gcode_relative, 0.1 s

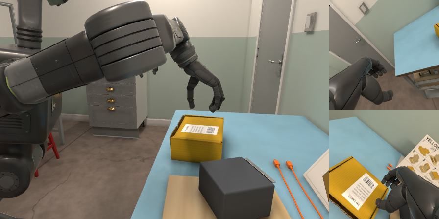R 538 -160 170, -4 11 -99, 94 -32 -8, 43, tips 15 18 124, 21 76 126, 4 76 125, -13 76 121, -28 78 109. L 466 331 203, 21 -2 -98, -97 9 -21, 50, tips 15 -15 124, 21 -79 125, 4 -80 125, -12 -80 122, -28 -82 109. Base. Camera 260 -775 356, 24 93 -29, 97 -25 0

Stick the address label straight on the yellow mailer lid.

T1 G91 G1 X-10.1 Y-12.7 Z7.1 A-1.0 B-1.9 C3.5 S44.5
T2 G91 G1 X0.0 Y0.0 Z0.0 A0.0 B0.0 C0.0 S49.9
